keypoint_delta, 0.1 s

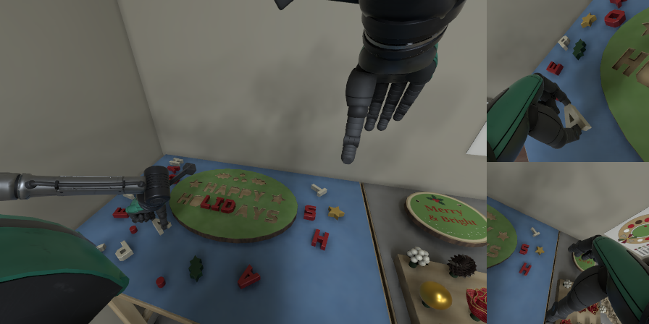R 157 140 271, 0 100 0, 55 0 84, 96, tips 15 -12 123, 21 106 124, 4 106 125, -13 107 122, -28 104 102. L -268 461 408, -1 100 1, 81 1 -58, 22, tips 15 -21 124, 15 -71 125, 7 -43 72, -10 -40 63, -21 -39 57. Base. Head 33 29. Camera 521, -2 55 84, 100 4 0

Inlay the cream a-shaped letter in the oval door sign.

R500500501 L541483545482501503518501497t501487498i502513497m500500497r500500497l501499498 B500500500
